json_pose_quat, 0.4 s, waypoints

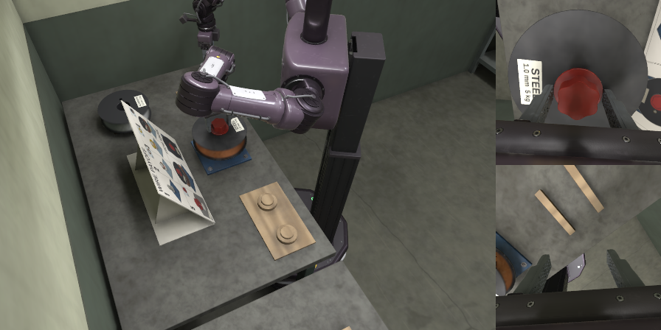R 432 -249 222, 0 0 -100, -4 -100 0, 75. L 347 46 142, 0 0 -100, 85 53 0, 66. Base. Camera 127 1063 1173, 7 -63 -77, -99 -12 1
{"right": {"position": [0.432, -0.249, 0.222], "rotation": [0.001, -1.000, 0.018, 0.001], "gripper": 0.075}, "left": {"position": [0.347, 0.046, 0.142], "rotation": [0.001, -0.483, -0.875, 0.000], "gripper": 0.066}, "base": [0.000, 0.000, 0.000]}

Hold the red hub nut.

{"left": {"position": [0.347, 0.046, 0.143], "rotation": [0.001, -0.484, -0.875, 0.000], "gripper": 0.041}}
